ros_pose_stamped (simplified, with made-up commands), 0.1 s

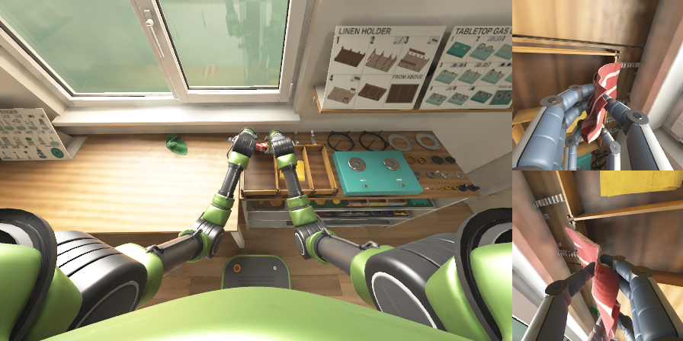R 680 -64 949, 38 20 -90, -92 7 -38, 1, tips 0 -6 147, 12 12 148, -12 12 148. L 666 27 976, 39 -7 -92, 92 1 39, 0, tips 0 5 147, 12 -12 147, -12 -12 148. Base. Head 0 58. Camera 103 0 1646, 53 0 -85, 0 -100 0
right_pose: {position: {x: 0.6797, y: -0.0642, z: 0.9494}, orientation: {x: -0.679, y: 0.700, z: -0.063, w: 0.213}}
right_gripper: {position: 0.0010}
right_thumb: {thumb_x: 0.0000, thumb_y: -0.0061, thumb_z: 0.1466}
right_index: {index_x: 0.0115, index_y: 0.0116, index_z: 0.1483}
right_middle: {middle_x: -0.0115, middle_y: 0.0123, middle_z: 0.1476}
left_pose: {position: {x: 0.6661, y: 0.0271, z: 0.9757}, orientation: {x: 0.696, y: 0.689, z: 0.114, w: 0.167}}
left_gripper: {position: 0.0000}
left_thumb: {thumb_x: 0.0000, thumb_y: 0.0049, thumb_z: 0.1467}
left_index: {index_x: 0.0115, index_y: -0.0120, index_z: 0.1475}
left_middle: {middle_x: -0.0115, middle_y: -0.0118, middle_z: 0.1484}
base: {forward: 0.0000, left: 0.0000, turn_left: 0.000}
head: {pan: -0.001, tilt: 1.013}

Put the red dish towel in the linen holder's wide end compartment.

right_pose: {position: {x: 0.6754, y: -0.0645, z: 0.9446}, orientation: {x: -0.680, y: 0.700, z: -0.063, w: 0.208}}
right_gripper: {position: 0.0000}
right_thumb: {thumb_x: 0.0000, thumb_y: 0.0266, thumb_z: 0.1245}
right_index: {index_x: 0.0115, index_y: -0.0178, index_z: 0.1336}
right_middle: {middle_x: -0.0115, middle_y: -0.0147, middle_z: 0.1343}
left_pose: {position: {x: 0.6605, y: 0.0285, z: 0.9728}, orientation: {x: 0.697, y: 0.690, z: 0.110, w: 0.162}}
left_thumb: {thumb_x: 0.0000, thumb_y: -0.0272, thumb_z: 0.1244}
left_index: {index_x: 0.0115, index_y: 0.0148, index_z: 0.1338}
left_middle: {middle_x: -0.0115, middle_y: 0.0171, middle_z: 0.1334}
base: {forward: 0.0000, left: 0.0001, turn_left: 0.000}
